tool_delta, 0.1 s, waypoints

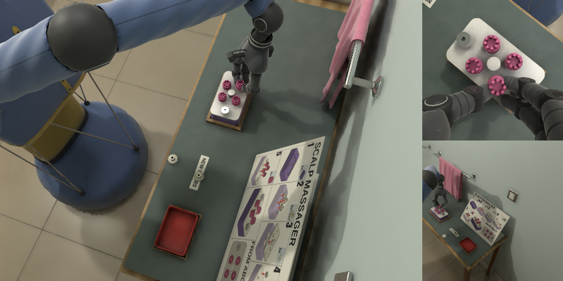R 45 1015 589, -20 97 -14, -29 8 95, 9, tips 0 -10 174, 15 21 177, -15 22 177. Camera 1114, -5 93 37, 100 5 0

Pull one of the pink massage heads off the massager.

R502499490500500500491t500515492i500479491m499500500
